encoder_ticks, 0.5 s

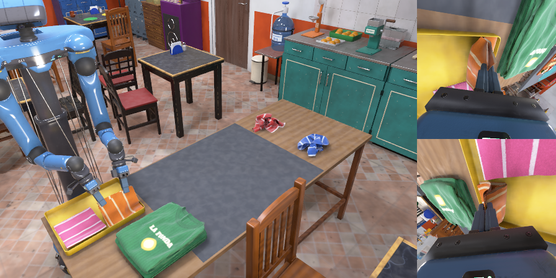R joints -19 15 93 0 -76 -74, 607 -34 914, 49 17 -85, -87 0 -50, 6. L joints -12 12 97 4 -78 -80, 605 89 917, 50 -17 -85, 86 0 51, 3. Torso joints 721. Base. Camera 1772 -310 1981, -65 52 -56, 64 76 -3
1834,2214,3108,2053,1179,1209,6,1910,2184,3153,2090,1166,1135,3,721,0,0,2048

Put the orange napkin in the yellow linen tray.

1814,2136,3137,2040,1235,1229,0,1896,2108,3180,2084,1215,1146,0,721,0,0,2048
